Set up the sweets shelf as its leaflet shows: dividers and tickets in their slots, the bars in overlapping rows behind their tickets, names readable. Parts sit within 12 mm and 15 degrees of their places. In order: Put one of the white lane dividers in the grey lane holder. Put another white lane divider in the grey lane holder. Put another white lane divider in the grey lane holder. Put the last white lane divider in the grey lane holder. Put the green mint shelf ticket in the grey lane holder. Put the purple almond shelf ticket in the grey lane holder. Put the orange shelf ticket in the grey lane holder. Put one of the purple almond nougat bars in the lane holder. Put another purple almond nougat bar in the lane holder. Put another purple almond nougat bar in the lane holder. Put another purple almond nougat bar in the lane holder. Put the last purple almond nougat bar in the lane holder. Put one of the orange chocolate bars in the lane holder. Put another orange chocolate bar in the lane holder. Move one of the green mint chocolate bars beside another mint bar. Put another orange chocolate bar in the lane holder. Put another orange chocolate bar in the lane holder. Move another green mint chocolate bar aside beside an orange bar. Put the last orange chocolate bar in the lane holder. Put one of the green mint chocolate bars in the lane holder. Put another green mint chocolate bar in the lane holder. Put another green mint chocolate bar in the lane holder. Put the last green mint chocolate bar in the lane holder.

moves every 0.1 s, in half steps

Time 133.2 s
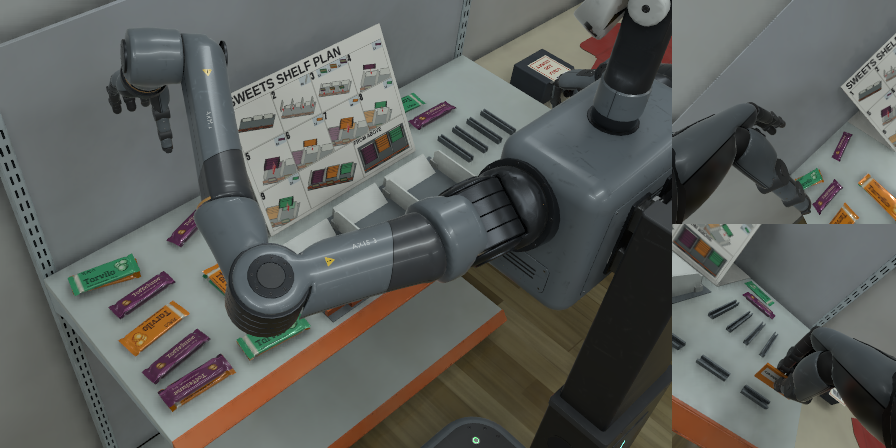C547 R635770599493599508432489572000t516538623i524553625m506553624r486542556e684735496 L435695491498600501550502413096t517513622i529394623m506393625r482393621e484679394

Re413564491
Re408556495
Re405548500
R500492497e421534505
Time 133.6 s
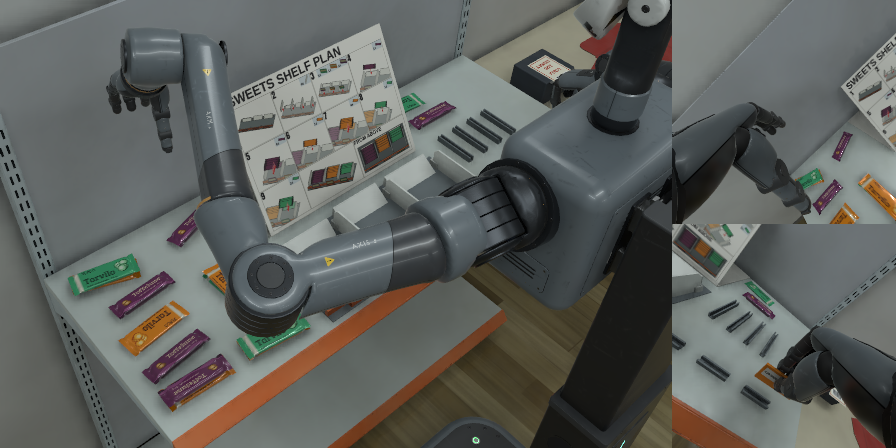C547 R635770599492599508432489572000t516538623i524553625m506553624r486542556e664747495 L435695491497600501550502413096t517513622i529394623m506393625r482393621e484679394

R501468494e472512507
R500440487
R499418470
R493408457
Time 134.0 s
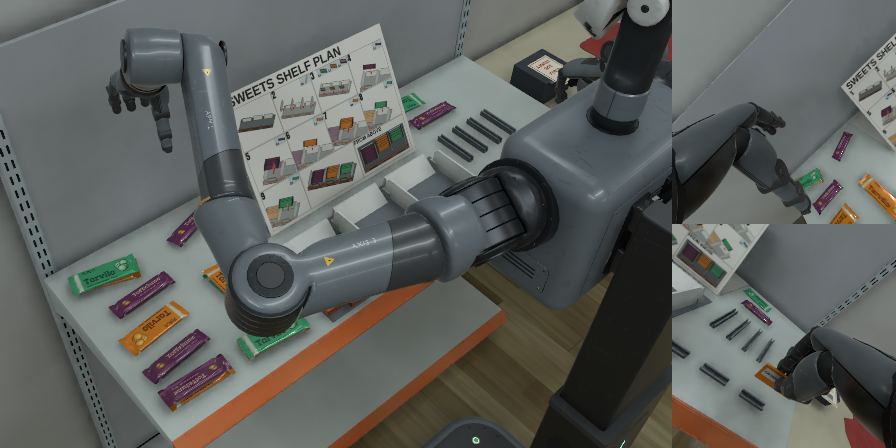C547 R635761596493599508432490572000t516538623i524553625m506553624r486542556e662748496 L434695491498600501550502413096t517513622i529394623m506393625r482393621e484679394

R488410450
R490422459502500499500e457516514
R494446471e345540541
R495470481e279530564
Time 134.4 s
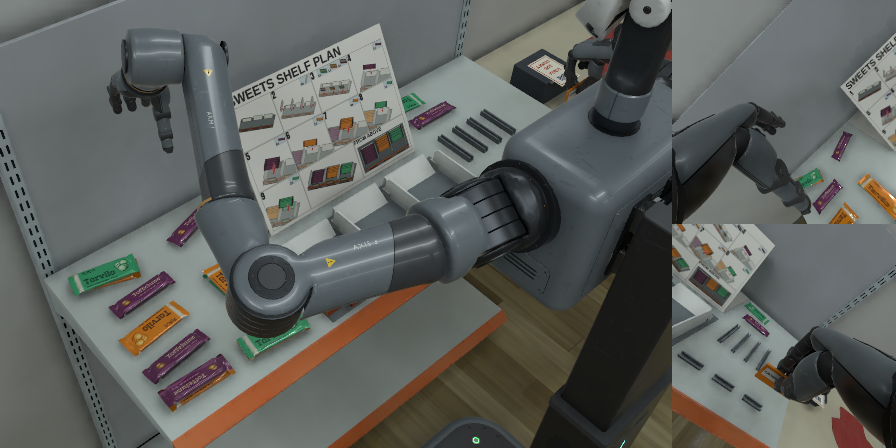C547 R634742586494599510432488573000t516538623i524553625m506553624r486542556e648752499 L435695490497600501550502413096t517513622i529394623m506393625r482393621e484679395

R486488486496498501500e313500559
R488496492494498499500e407490534
hold
hold
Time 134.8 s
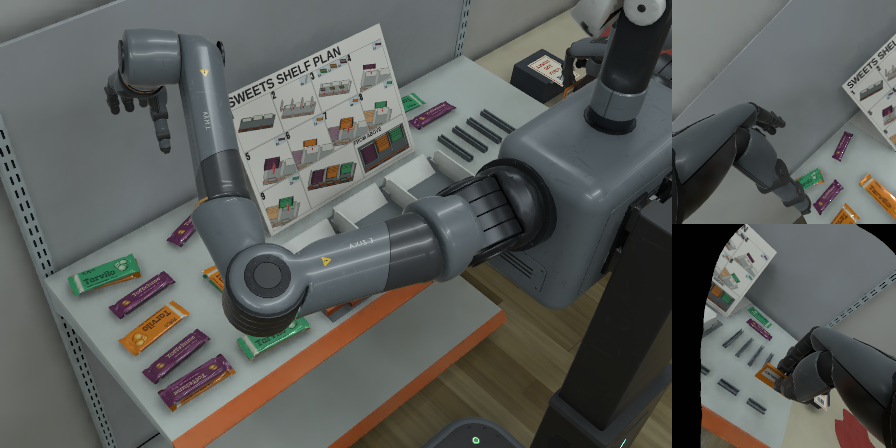C547 R632741584493599508432489572000t516538623i524553625m506553624r486542556e624752507 L434696491498600501550502413096t517513622i529394623m506393625r482393621e484679394

hold
hold
hold
R500498503500502500500
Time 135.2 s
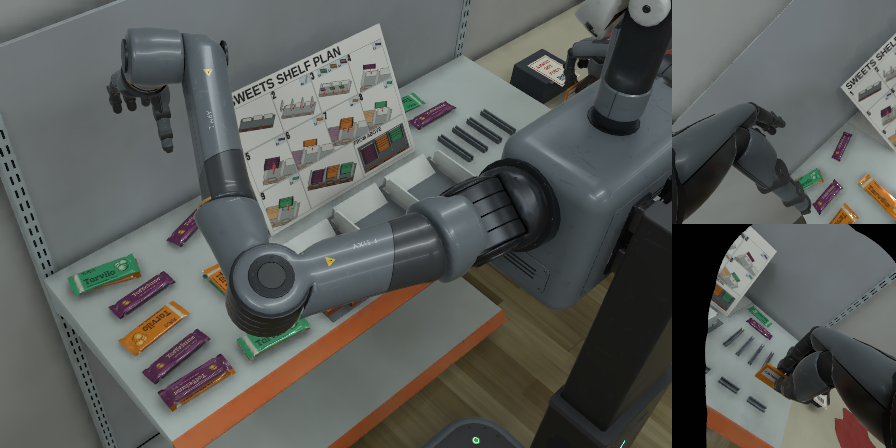C547 R633741584493599507432490572000t516538623i524553625m506553624r486542556e624752507 L435695491497600501550502413096t517513622i529394623m506393625r482393621e484679394

R512496508500506500500e522502505
R528494519499510498500i499485493m500490495e550504508
R540492527499514498500e574502509
R545488533499516498500e596498507
